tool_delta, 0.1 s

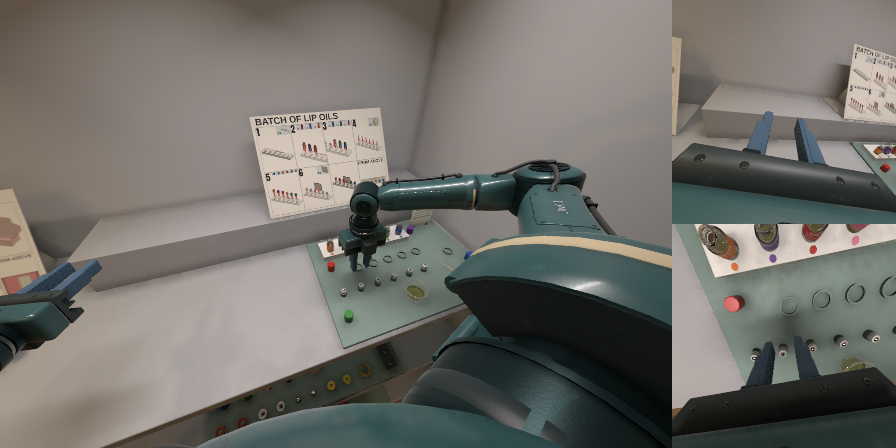R 66 463 418, 1 100 0, 93 -1 38, 27. L -435 293 251, -13 14 98, 99 0 13, 32. Base. Head -37 38. Camera 537, 0 61 79, 100 0 0

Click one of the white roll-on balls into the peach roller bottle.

R477453508501500503500 L500500500 B500500500 E501500
